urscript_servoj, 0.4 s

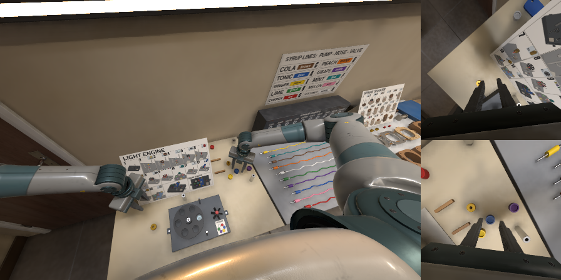R joints 63 52 -102 108 -118 65 -76, 484 -300 48, -1 0 -100, -65 -76 0, 48. L joints 82 46 -119 133 -120 69 -26, 396 213 148, 0 0 -100, 86 -51 0, 35. Torso joints 938. Base. Camera 130 -22 809, 62 -18 -76, -28 -96 0
servoj([1.0995, 0.9027, -1.7815, 1.8775, -2.0609, 1.1333, -1.3185]) # right
rq_move(159) # right
servoj([1.4239, 0.7956, -2.0758, 2.3141, -2.0901, 1.2097, -0.4605]) # left
rq_move(185) # left
set_torso([0.938])
set_base([0.000, 0.000, 0.0000])

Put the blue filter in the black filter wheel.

servoj([1.0962, 0.8998, -1.7817, 1.8760, -2.0693, 1.1317, -1.3128]) # right
set_base([0.000, 0.000, 0.0002])
